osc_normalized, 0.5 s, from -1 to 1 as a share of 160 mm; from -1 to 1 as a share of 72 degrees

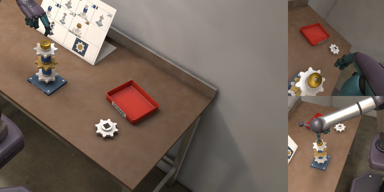R 484 157 324, 0 0 -100, 5 -100 0, 84, tips 15 -3 125, 24 96 126, 6 98 125, -10 40 66, -21 39 59. Camera -409 -765 1320, 63 28 -73, 54 -83 15

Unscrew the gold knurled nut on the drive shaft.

[0.035, -0.030, -0.076, -0.002, -0.001, -0.250, -0.57, 0.000, 0.022, 0.000, 0.000, -0.017, 0.002, 0.002, -0.024, 0.000, 0.000, 0.000, 0.000, 0.000, 0.000, 0.000]
